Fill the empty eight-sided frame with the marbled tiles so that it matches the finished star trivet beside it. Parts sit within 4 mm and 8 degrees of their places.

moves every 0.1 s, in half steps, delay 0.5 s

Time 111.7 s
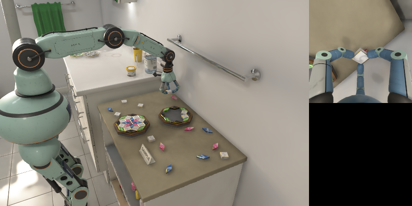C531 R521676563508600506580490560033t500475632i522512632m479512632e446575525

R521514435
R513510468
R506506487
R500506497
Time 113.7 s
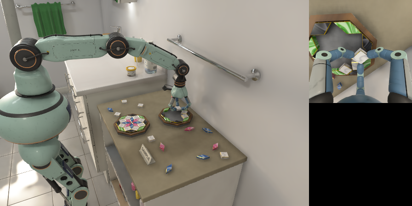C531 R530681527500600500581500559033t500475632i522512632m479512632e454583507

hold
hold
Ri494498497
R501500501
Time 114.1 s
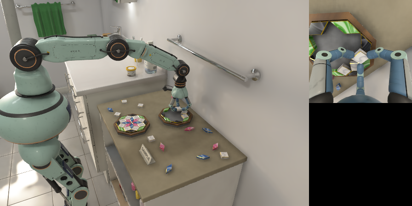C531 R531682528500600500581500559033t500476632i521512631m479512633e453586507

hold
hold
R501498501t500503498i495499498m506498497
Rt500501499i498500499m502499499
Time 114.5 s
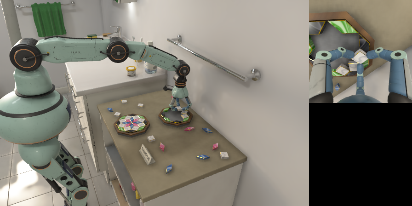C531 R531682528500600500581500559033t500475632i521512631m478511633e453587507

Rt500499500i501501500m499501500
R500500500t500497500i503502500m497502500
R497494497t500496500i504502500m496503500
R493486496i502501500m496502500
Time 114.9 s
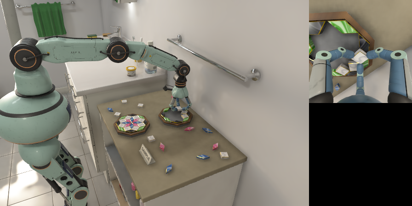C531 R531682528500600500581500559033t500475632i521512631m478511633e453587508

R483476492i501501501m498502500
R477472490i501501501
R483472492
R493478496i501501501
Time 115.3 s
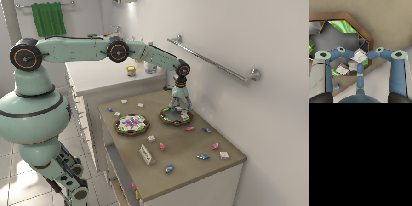C531 R531681528500600500581500559038t500472632i523513631m476513633e453586508

R499486499
R499496499
hold
hold
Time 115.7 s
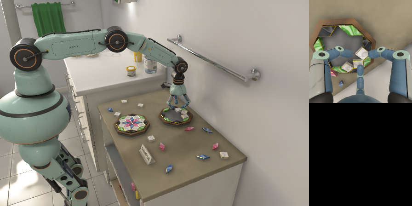C531 R527676527500600500581500559042t500471632i525514632m474515633e453573507

B500499500
B500496500
R501500499 B500492500
B500489500
B500485500
B500482500
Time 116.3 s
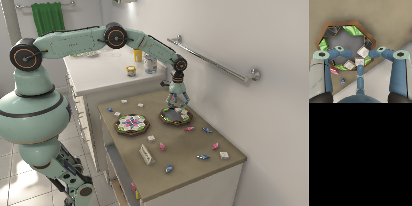C531 R527674526500600500581500559043t500471632i525515632m474515633e453571507

B499479500
B499475500
B500472500
B500470500
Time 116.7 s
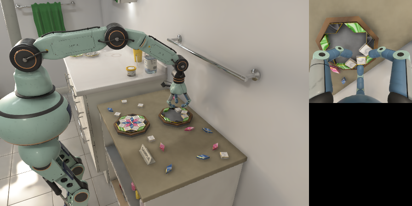C531 R529674523500600500581500559043t500471632i525515632m474515633e455571503

B499468500
B499466500
B500464500
B500463500
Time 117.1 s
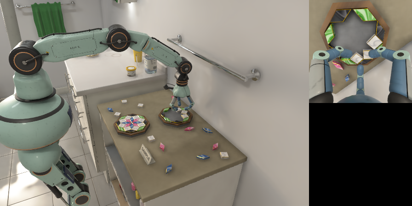C531 R533674514500600500581500559043t500471632i525515632m474515633e459571493

B499462501
B499462501
B499462500
B500463500
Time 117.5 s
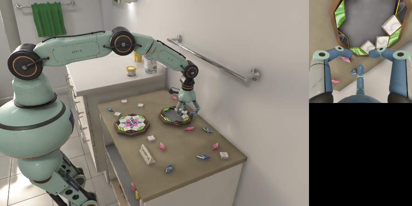C531 R539674501500600500581500559043t500471632i525515632m474515633e466571479

B500464500
B499464500
B499465500
B500467500
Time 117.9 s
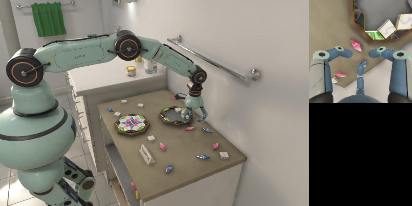C531 R546674486500600500581500559043t500471632i525515632m474515633e473571464

B500470500
B499472500
B499475500
B500478500
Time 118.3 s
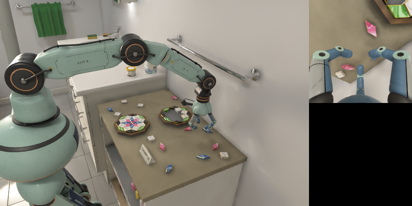C531 R553674471500600500581500559043t500471632i525515632m474515633e480571450

B500482500
B500486500
B500489500
B500492500
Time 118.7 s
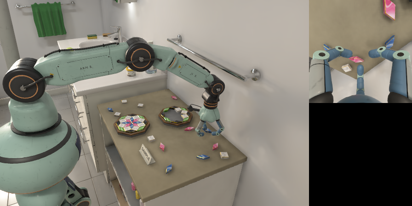C531 R559674459500600500581500559043t500471632i525515632m474515633e485571439

hold
hold
hold
hold
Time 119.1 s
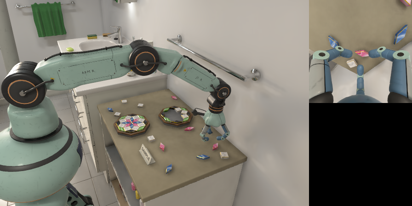C531 R562674453500600500581500559043t500471632i525515632m474515633e488571433

hold
hold
hold
R501500499t500499500i501500500
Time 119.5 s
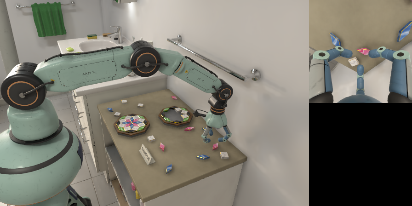C531 R563674451500600500581500559043t500471632i525515632m474515633e488571432

R508504491500496500500
R517508478500492497500
R532514459500486494500
R544516445501480493500
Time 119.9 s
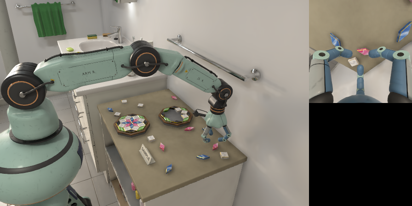C531 R563674451500600500581500559043t500471632i525515632m474515633e488571432

R544520448501482496500
R535522461501488496500
R519524479
R505524491500498497500
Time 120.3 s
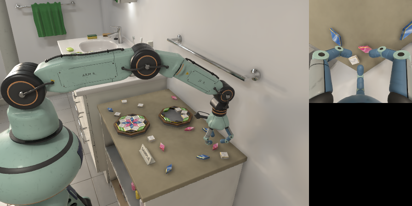C531 R567675446502600500577499564044t500470632i526515632m474515633e489575429

R499520499
R499512501
R500506503500500500500
R500504503
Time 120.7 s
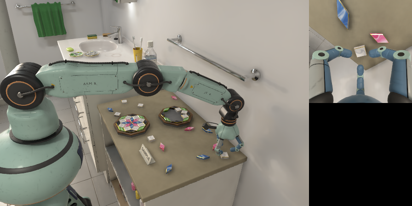C531 R574680438505600501570496571044t500470632i526515632m474515633e491587424

hold
hold
hold
R500506500
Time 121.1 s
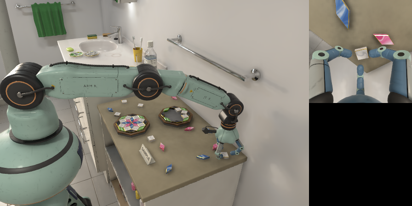C531 R574683438505600501570496572044t500470632i526515632m474515633e491590424

R500512503500502500500
R500514503
R500514503
R500512500
R501506499
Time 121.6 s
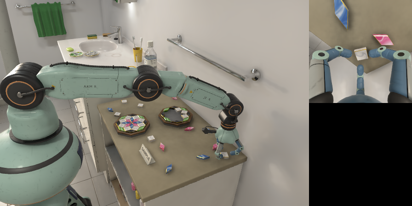C531 R574684438505600501570496572044t500470632i526515632m474515633e491591424

hold
R500502500
Rt500503500i496498500m505498499
Rm505498499
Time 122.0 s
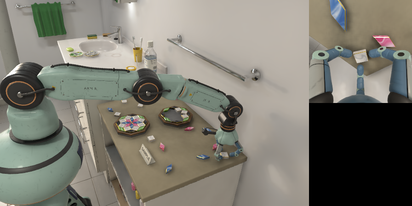C531 R574687439505600501570496571044t500470632i526515632m474515633e490595424

Rt500506500i496498500m505498500
Ri496498500m504498500
Rt500504500i496498500m504497500
Rt500499499i499499499m501498499
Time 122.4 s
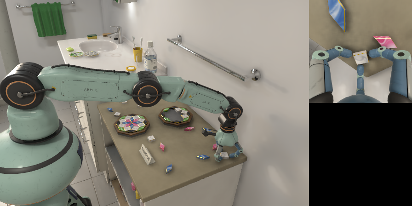C531 R574687438505600501570496571042t500470632i526514632m475514633e490596424

Rt500502498i496497497m504497497
Rt500504497i493496495m507496495
Rt500505498
hold
hold
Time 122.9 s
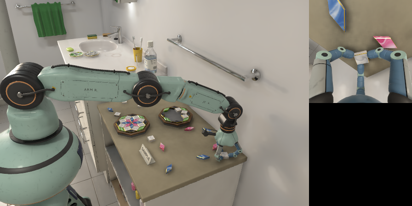C531 R574687438505600501570496571034t500474632i522512633m479512633e490596424

R500492500
R500482503
R495472506
R489466512500502500500
R480462528500506500500
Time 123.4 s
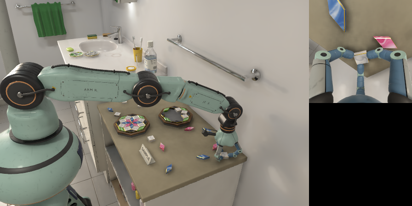C531 R574687438505600501570496571033t500474632i521512632m480512632e490596424

R467466548500508503500
R450474573500512503500
R438484590500514503500
R436490598499516504500i495495497m506495496
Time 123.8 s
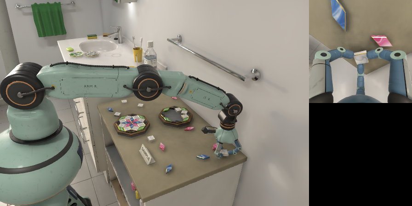C531 R573682440505600501571495571033t500474632i521512632m480512632e491586425

R437494599499516504500
R436500598500516503500
R435502593500516503500
R431502597500516503500
